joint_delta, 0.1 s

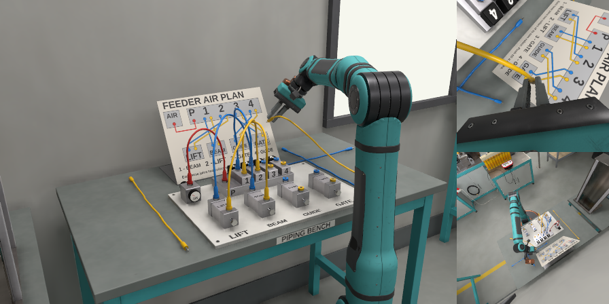R joints 12 0 98 40 74 -4, 707 0 181, 30 57 -77, 18 75 63, 11. Camera -724 596 623, 90 -27 -35, -29 -96 -3

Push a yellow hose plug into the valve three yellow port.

R453513488445632706489
